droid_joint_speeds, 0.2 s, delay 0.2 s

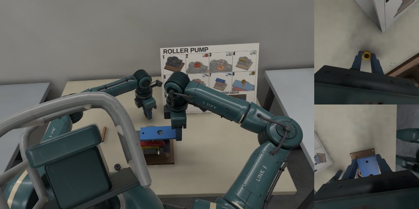R joints 103 28 -82 104 -75 101 -28, 403 -74 160, -1 0 -100, -96 -28 1, 56. L joints 89 19 -91 64 90 -88 2, 574 108 21, 0 0 -100, -70 -72 0, 25. Torso joints 267. Base. Camera -113 -195 814, 67 25 -70, 27 -96 -7

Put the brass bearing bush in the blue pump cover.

[-0.07, -0.13, -0.06, -0.08, -0.09, -0.07, 0.02, 0.59, 0.00, 0.01, 0.00, 0.01, 0.00, 0.00, -0.01, 1.00, 0.000, 0.000, 0.000, 0.00]
